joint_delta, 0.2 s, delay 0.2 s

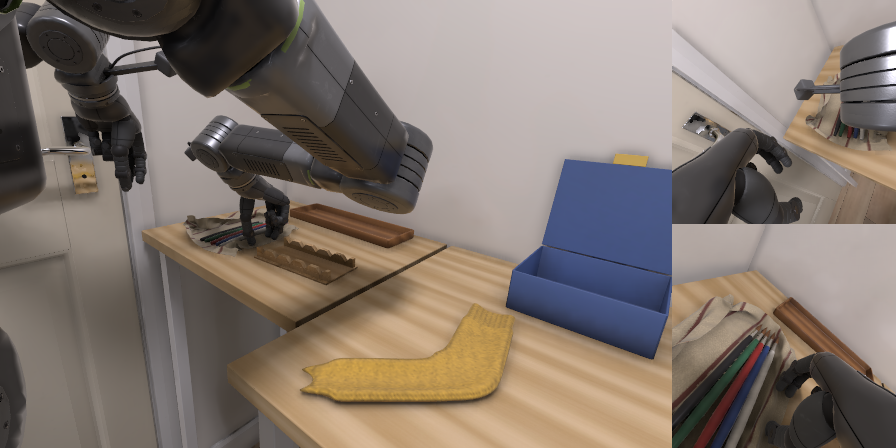R joints 45 46 -57 103 22 -94 94, 496 -305 15, 3 2 -100, 66 -75 1, 37, tips 16 21 124, 24 73 125, 6 73 125, -10 41 66, -21 39 60. L joints 81 2 -85 103 45 -103 96, 409 -97 152, 0 0 -100, -100 -4 0, 38, tips 15 -21 124, 23 -73 125, 6 -73 125, -10 -41 66, -21 -39 59. Torso joints 329. Base. Camera -242 -285 273, 93 -22 -30, -22 -97 3

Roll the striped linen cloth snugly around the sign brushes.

R486517502517501503505501t497499501i500500500m500500500r500500499l500500500 L500500500499500500500499t500499500m500501500r500500499l501500500 B500500500
